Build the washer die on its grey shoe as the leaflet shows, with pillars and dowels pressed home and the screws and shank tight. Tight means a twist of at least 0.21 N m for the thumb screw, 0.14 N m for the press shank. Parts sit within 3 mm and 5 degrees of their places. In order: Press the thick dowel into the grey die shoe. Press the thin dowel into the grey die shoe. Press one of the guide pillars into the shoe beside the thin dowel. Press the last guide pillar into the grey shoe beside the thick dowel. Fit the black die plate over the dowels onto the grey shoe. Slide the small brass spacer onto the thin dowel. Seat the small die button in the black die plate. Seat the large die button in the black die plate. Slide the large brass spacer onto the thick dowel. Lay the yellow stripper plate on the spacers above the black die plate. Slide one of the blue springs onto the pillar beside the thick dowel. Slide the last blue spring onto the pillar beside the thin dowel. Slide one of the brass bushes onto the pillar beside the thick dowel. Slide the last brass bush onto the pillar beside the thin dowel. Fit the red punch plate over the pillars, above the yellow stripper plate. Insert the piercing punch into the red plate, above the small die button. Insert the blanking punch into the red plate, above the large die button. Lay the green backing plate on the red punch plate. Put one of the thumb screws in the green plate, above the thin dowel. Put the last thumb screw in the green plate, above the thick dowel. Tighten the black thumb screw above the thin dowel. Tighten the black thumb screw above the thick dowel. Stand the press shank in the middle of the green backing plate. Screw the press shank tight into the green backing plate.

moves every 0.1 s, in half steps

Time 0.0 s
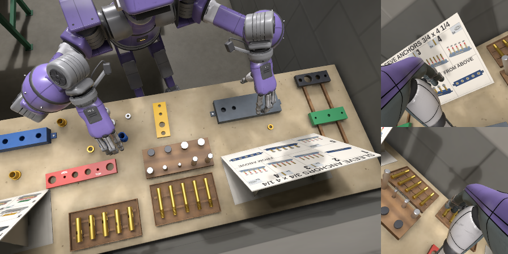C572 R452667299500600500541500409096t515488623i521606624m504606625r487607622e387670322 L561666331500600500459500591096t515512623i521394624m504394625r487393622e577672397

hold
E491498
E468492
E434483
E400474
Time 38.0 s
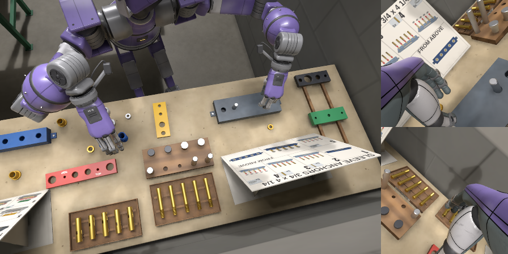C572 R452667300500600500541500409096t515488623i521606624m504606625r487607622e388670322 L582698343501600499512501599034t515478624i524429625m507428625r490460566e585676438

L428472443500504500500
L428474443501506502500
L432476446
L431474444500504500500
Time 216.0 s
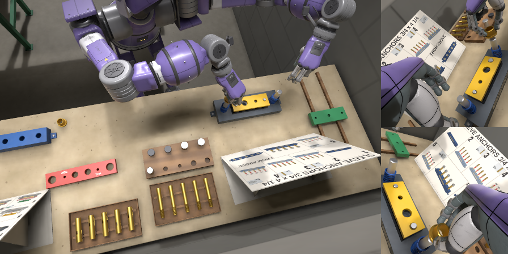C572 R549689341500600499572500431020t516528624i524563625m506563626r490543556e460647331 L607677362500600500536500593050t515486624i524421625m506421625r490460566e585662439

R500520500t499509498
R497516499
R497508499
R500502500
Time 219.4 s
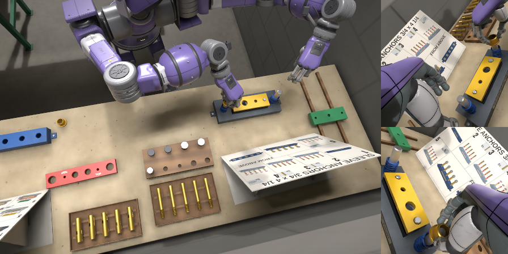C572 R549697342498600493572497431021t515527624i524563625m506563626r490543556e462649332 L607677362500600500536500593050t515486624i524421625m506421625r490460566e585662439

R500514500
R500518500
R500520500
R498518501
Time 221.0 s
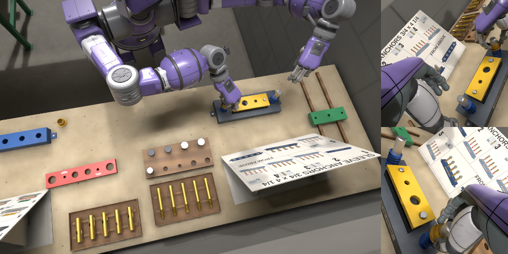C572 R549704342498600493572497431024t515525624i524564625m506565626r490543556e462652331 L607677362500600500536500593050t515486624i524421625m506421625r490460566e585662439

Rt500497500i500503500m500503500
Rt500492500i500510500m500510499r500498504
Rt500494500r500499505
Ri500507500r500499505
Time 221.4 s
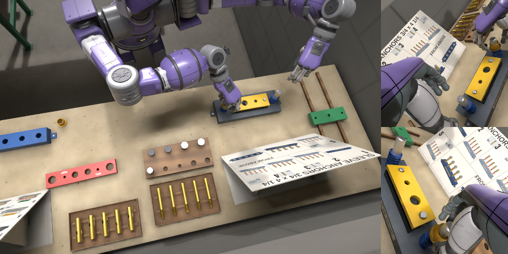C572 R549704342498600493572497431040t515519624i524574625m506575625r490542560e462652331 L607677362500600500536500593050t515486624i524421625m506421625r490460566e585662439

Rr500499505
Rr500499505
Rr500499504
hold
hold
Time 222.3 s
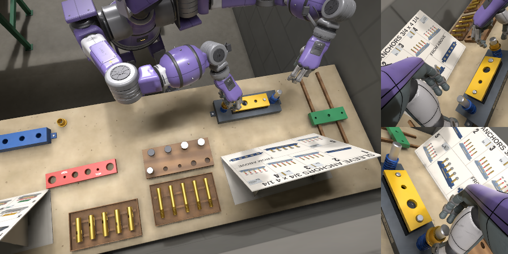C572 R549698342498600495570497429045t515517624i524577625m506577625r490540566e462650331 L607677362500600500536500593050t515486624i524421625m506421625r490460566e585662439

R502428499506512499500
R503434501506512499500
R503448501506508499500e499468514
R502466499503506498500e498470513
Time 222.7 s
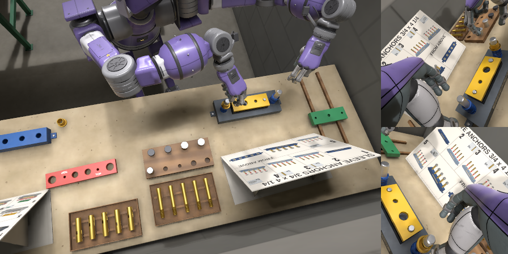C572 R549685342499600499564500423049t515515624i524579625m506579625r490540566e462643334 L607677362500600500536500593050t515486624i524421625m506421625r490460566e585662439

R502482499
R500494500
hold
hold
hold
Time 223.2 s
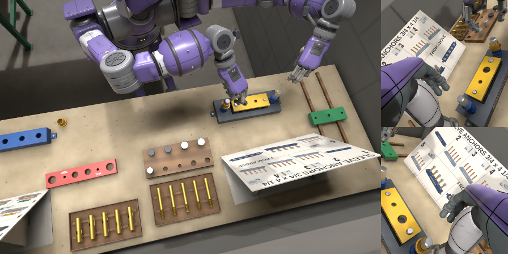C572 R549682342500600500563500422049t515515624i524579625m506579625r490540566e462641335 L607677362500600500536500593050t515486624i524421625m506421625r490460566e585662439

B502504505
B506512513
B510520522
B514527528
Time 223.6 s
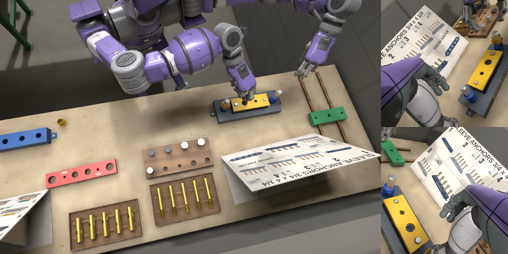C572 R556682345500600500566500425049t515515624i524579625m506579625r490540566e470641335 L613677367500600500533500595050t515486624i524421625m506421625r490460566e589662443

B516532533
B517534536
B516532534
B514528530
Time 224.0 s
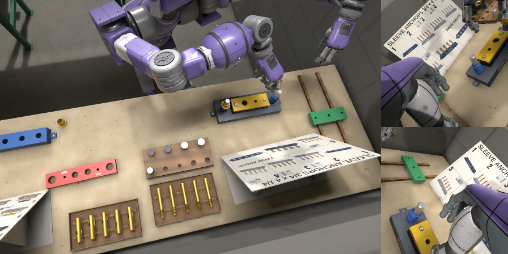C572 R583683356500600500573500432049t515515624i524579625m506579625r490540566e494641337 L637677384500600499522501597050t515486624i524421625m506421625r490460566e603662456

B511522524
B507514516
hold
hold
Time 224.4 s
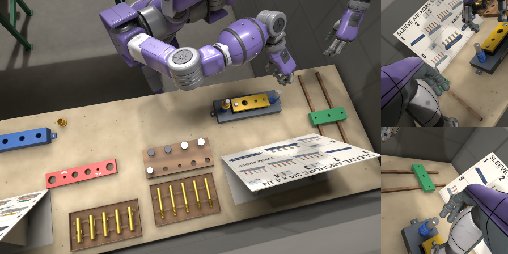C572 R591683361500600500576500435049t515515624i524579625m506579625r490540566e506641339 L644677391500600499518501598050t515486624i524421625m506421625r490460566e609662463

hold
hold
hold
hold
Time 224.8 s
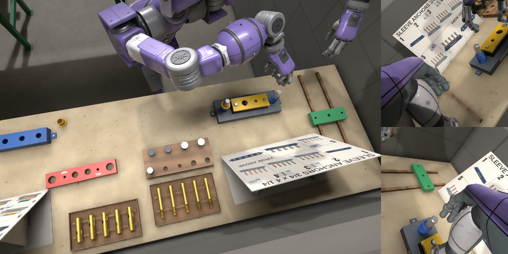C572 R590682361500600500576500435049t515515624i524579625m506579625r490540566e506641338 L643677390500600500519500598050t515486624i524421625m506421625r490460566e608662462

hold
R497500499
R491500493500502500500
R480500482500504500500
R462500468500508500500
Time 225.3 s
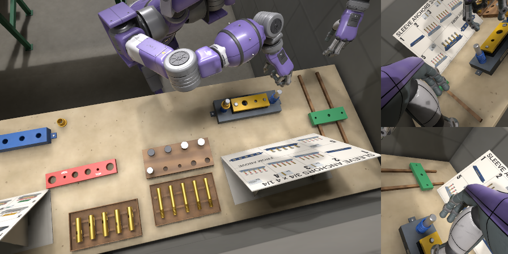C572 R589682360500600500575500434049t515515624i524579625m506579625r490540566e504641337 L644677390500600500519500598050t515486624i524421625m506421625r490460566e608662462

R448502456500510500500
R436504446500512500500
R432506441501514502500
R427506438501516502500
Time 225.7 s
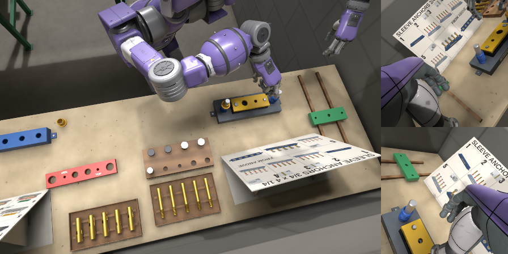C572 R578683350501600500570499429049t515515624i524579625m506579625r490540566e493641328 L643677390500600500519500598050t515486624i524421625m506421625r490460566e608662462

R427506440500516500500
R425504439500514500500
R426502437501514502500
R427502438501514502500
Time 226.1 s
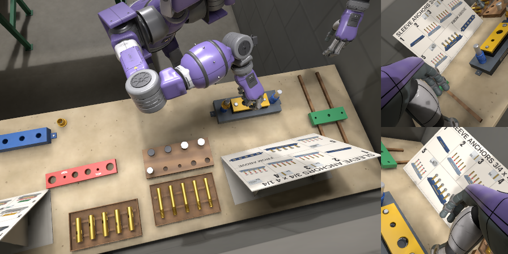C572 R563684338501600500562499422049t515515624i524579625m506579625r490540566e478642320 L643677390500600500519500598050t515486624i524421625m506421625r490460566e608662462

R427504438501516502500
R425504439501516502500
R425504439500516500500
R422504442498516501500e420506488
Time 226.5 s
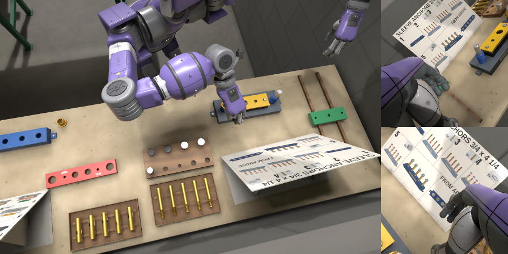C572 R546685323501600500552500415049t515515624i524579625m506579625r490540566e462644315 L643677390500600500519500598050t515486624i524421625m506421625r490460566e608662462

R421504447499516503500
R420502450501518502500
R421504451500518500500
R421506456500520500500
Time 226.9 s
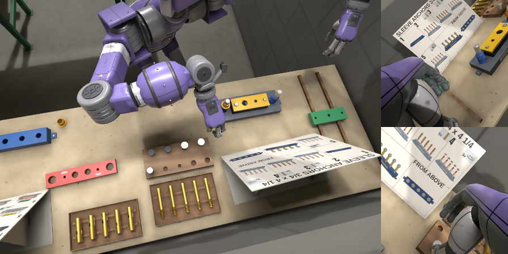C572 R531685314500600500543500410049t515515624i524579625m506579625r490540566e446647314 L643677390500600500519500598050t515486624i524421625m506421625r490460566e608662463

R419506457501522502500
R418506459501522502500
R416506460500522500500e427514516
R413506465500524500500
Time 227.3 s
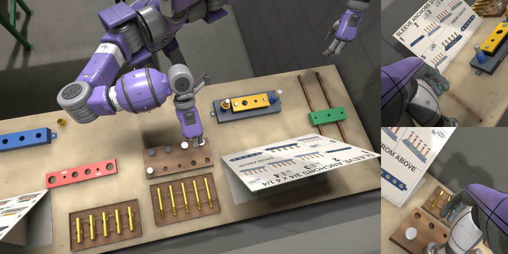C572 R512687304500600500527500404049t515515624i524579625m506579625r490540566e431651316 L643677390500600500519500598050t515486624i524421625m506421625r490460566e608662463

R413504469501526502500
R410502473501526502500
R411500475498526501500
R408502474498528501500
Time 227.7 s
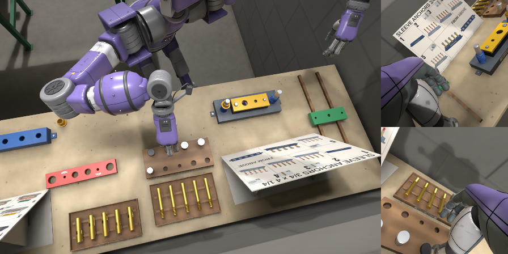C572 R496687299500600500511500401049t515515624i524579625m506579625r490540566e417655321 L644677390500600500519500598050t515486624i524421625m506421625r490460566e608662463

R412506472501528502500
R410508473501526502500
R409506475501526502500
R408506478500528500500
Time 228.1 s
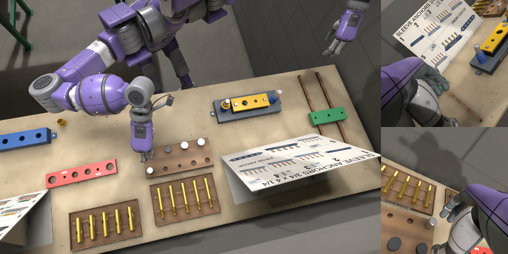C572 R475689293500600500489500401049t515515624i524579625m506579625r490540566e405660328 L643677390500600500519500598050t515486624i524421625m506421625r490460566e608662463

R413506480500528500500
R414506484500528500500
R416506488501528502500
R418506493501528502500
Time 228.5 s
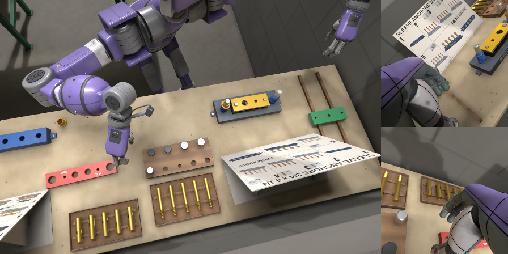C572 R457690289501600500469501405049t515515624i524579625m506579625r490540566e396665336 L643677390500600500519500598050t515486624i524421625m506421625r490460566e608662463

R421506501501528502500
R422508504498530501500
R424510508498532501500
R426510514500532500500
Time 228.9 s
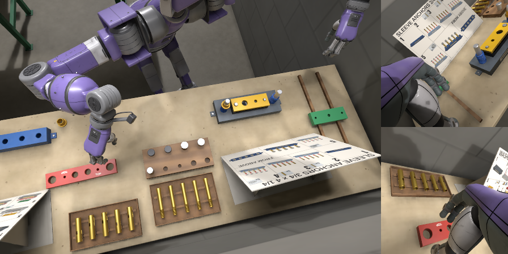C572 R441691290501600500450500413049t515515624i524579625m506579625r490540566e389669344 L643677390500600500519500598050t515486624i524421625m506421625r490460566e608662463

R428512519503532501500
R430512525501532502500e474504544 Le499500498
R434512530500532500500e473490551 Le499500498
R437510535500532500500e474480553 Le499500498
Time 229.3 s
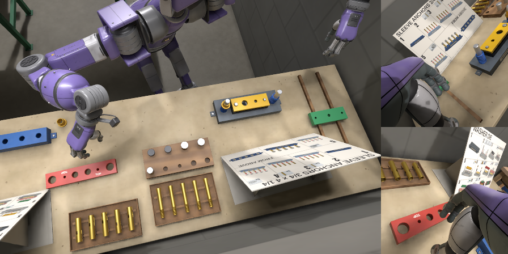C572 R426694295501600500432501427049t515515624i524579625m506579625r490540566e384671353 L643677390500600500519500598050t515486624i524421625m506421625r490460566e608662463

R438510539501534502500i500499500m500499500e476478554
R439510541501534502500e479478556
R439512541500534500500e482476559
R439510541500534500500e483470562
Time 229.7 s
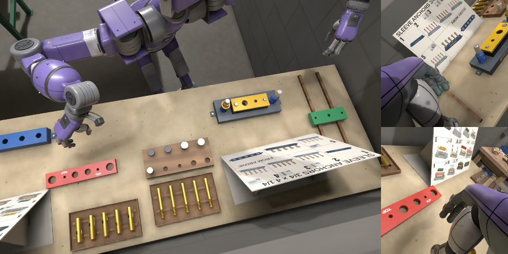C572 R415696302500600500418500443048t515515624i524578625m506578625r490540566e379666365 L643677390500600500519500598050t515486624i524421625m506421625r490460566e608662462

R439510541500534500500t500501500e488462563
R439512543502534499500e491456566
R438512544502534499500e496450568
R435512542500534500500e503444563
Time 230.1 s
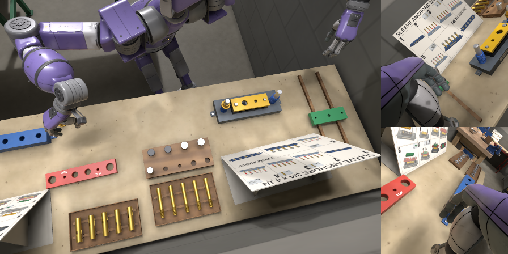C572 R401699312501600500405501468048t515515624i524578625m506578625r490540566e377657379 L643677390500600500519500598050t515486624i524421625m506421625r490460566e609663462

R437510537500534500500e507442557
R437512537501534502500e513440551
R442514538501532502500e513458544
R454518535500526500500
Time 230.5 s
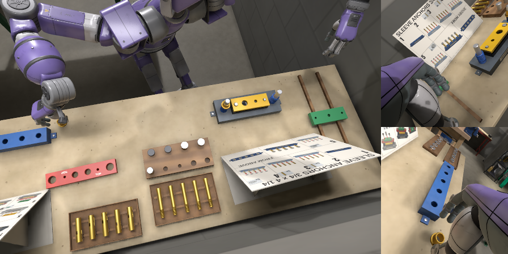C572 R388701320500600500400500491047t515516624i524578625m506578625r490540566e379646390 L643677390500600500519500598050t515486624i524421625m506421625r490460566e609663462

R466526528500518500500
R478534521500510500500
R485540517500506500500
R491546514
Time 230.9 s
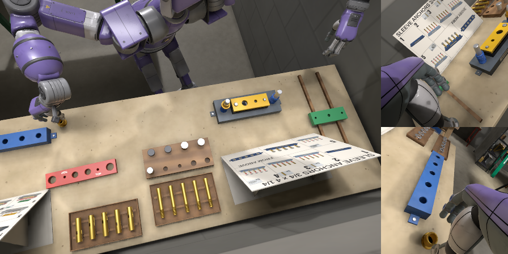C572 R383708325501600500400501501047t515516624i524578625m506578625r490540566e379646394 L643677390500600500519500598050t515486624i524421625m506421625r490460566e609663462

R494550513
R497542510
R498530507e495510498
R499516503e497510497
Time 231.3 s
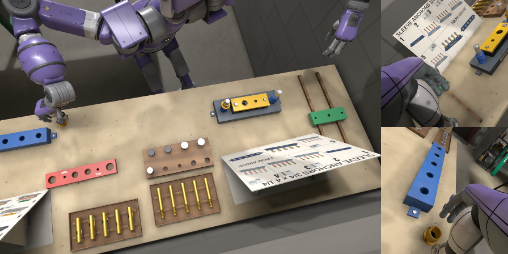C572 R382716327501600500400501501047t515516624i524578625m506578625r490540566e379647394 L643677390500600500519500598050t515486624i524421625m506421625r490460566e608662462

R500506500
hold
hold
R497508499
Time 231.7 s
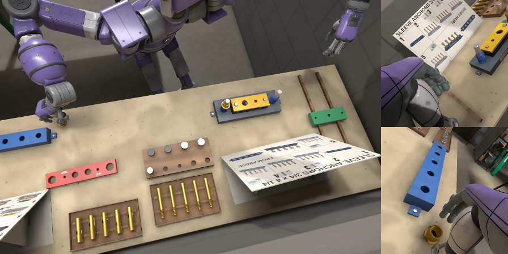C572 R382717327501600500400501501047t515516624i524578625m506578625r490540566e379648394 L643677390500600500519500598050t515486624i524421625m506421625r490460566e609662462

R497516497t501505500i500498500m500498500r500500499
R497522497t500501500r500499500
R497522497t500503500r500500499
R495520498t500499500r500500501
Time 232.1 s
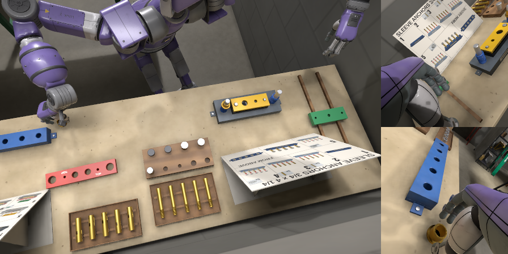C572 R381721327501600500400501501043t515518624i524576625m506576625r490540566e379648392 L643677390500600500519500598050t515486624i524421625m506421625r490460566e608662462

R497516499
R499510498
R500504500
hold
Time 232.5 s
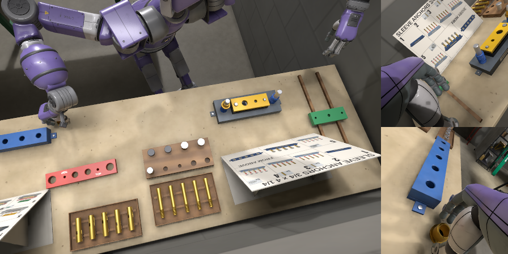C572 R380723326501600500400501501044t515517624i524576625m506576625r490540566e378649391 L643677390500600500519500598050t515486624i524421625m506421625r490460566e608662462

hold
Rt500502500i500498500m500498500
Rt500505500i500495500m500496500
Rm500496500
Rt500504500i500496500m500496500
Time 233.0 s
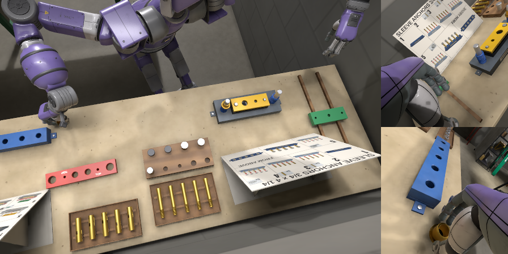C572 R380723326501600500400501501036t515521624i524572625m506573625r490540566e378648392 L643677390500600500519500598050t515486624i524421625m506421625r490460566e608662462

Rt500503500i500496500m500496500
Rt500503500i500496500m500496500
Rt500503500i500496500m500496500
Rt500504500i500496500m501496500
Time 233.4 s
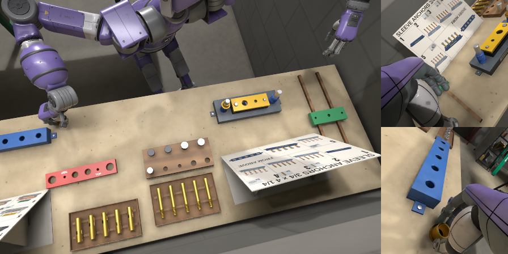C572 R380723326501600500400501501028t515524624i524567625m506568625r490540566e378648392 L643677390500600500519500598050t515486624i524421625m506421625r490460566e608662462

Rt500504500i500496500m501496500
Rt500504500i500496500m500496500
Rt500499500i500495500m500501500
Rt500502500i499499500m500499500r500500499
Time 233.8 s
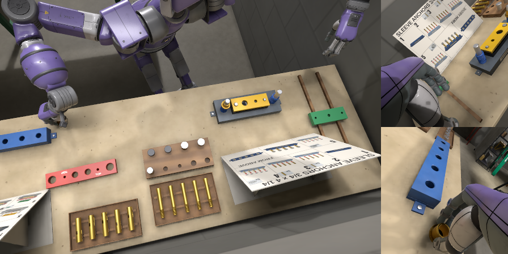C572 R380723326501600500400501501024t515525625i524563626m506566625r490540566e378648392 L643677390500600500519500598050t515486624i524421625m506421625r490460566e608662462

Rt500507498i499498499m500497499r500500498
Rt501509498r500500497
Rt501507498i500499499r500500497
R500498500i500498499r500500497
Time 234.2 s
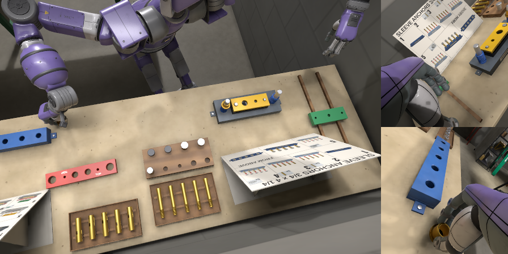C572 R380723326501600500400501501022t515528624i524564625m507565625r490540563e378648392 L643677390500600500519500598050t515486624i524421625m506421625r490460566e609662462

R500490500t500506499r500500497
R500480500r500500497
R499468498i499497500r500500497e501498508
R500460496t500507499m500496499r500501498e501498508
